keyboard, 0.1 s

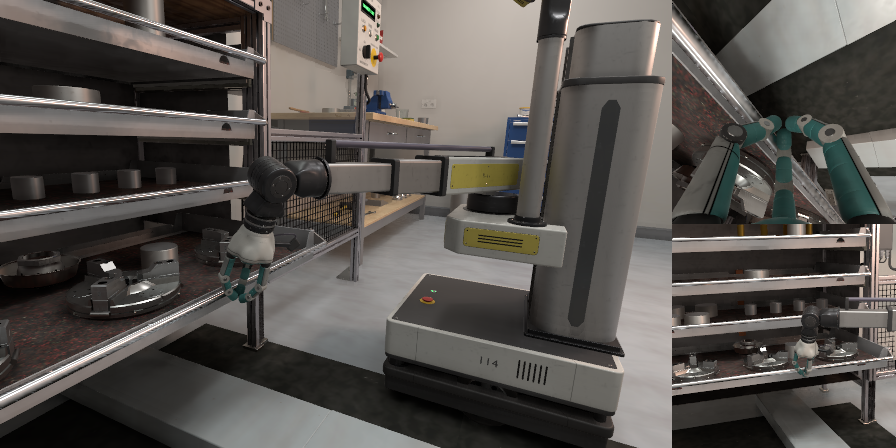R -186 307 740, -29 95 12, 6 15 -99, 6, tips 0 -12 147, 9 5 147, -8 5 147. Camera 328, 1 21 98, 100 -3 0

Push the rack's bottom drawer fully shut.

> a16 w8 z5
